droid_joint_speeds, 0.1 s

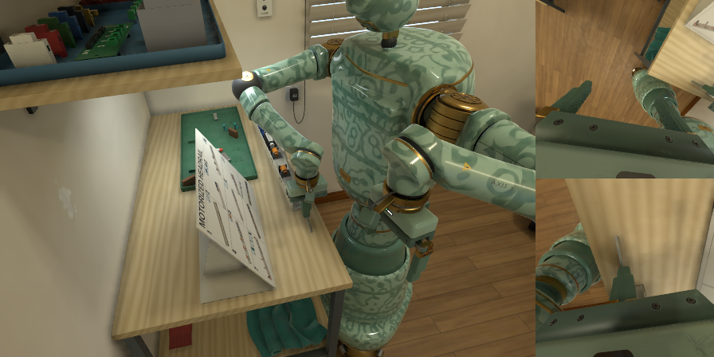R joints 94 2 -115 110 100 -80 53, 303 33 32, 1 0 -100, 99 -14 1, 0. L joints 107 91 -84 133 146 -128 89, 310 385 247, 0 1 -100, 0 -100 -1, 110. Torso joints 344. Base. Camera 641 679 735, -26 -75 -61, -93 37 -6

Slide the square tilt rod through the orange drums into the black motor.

[0.02, 0.15, -0.05, 0.18, -0.08, 0.02, 0.03, 1.00, 0.00, 0.00, 0.00, 0.00, 0.00, 0.00, 0.00, 0.00, 0.000, 0.000, 0.000, 0.00]
